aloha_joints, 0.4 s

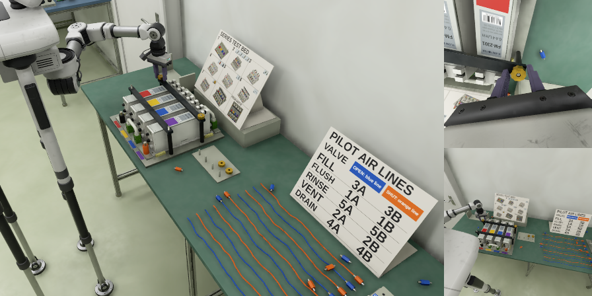R joints -69 94 83 113 83 95 109, 683 94 153, 0 0 -100, -44 90 0, 37. Torso joints 679. Base. Camera 53 -1466 1082, 41 65 -64, 85 -53 1
[-1.196, 1.647, 1.447, 1.969, 1.456, 1.658, 1.902, 0.33, 0.679, 0.000, 0.000, 0.000]

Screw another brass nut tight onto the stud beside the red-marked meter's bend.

[-1.200, 1.697, 1.479, 1.965, 1.419, 1.612, 0.944, 0.33, 0.679, 0.000, 0.000, 0.000]
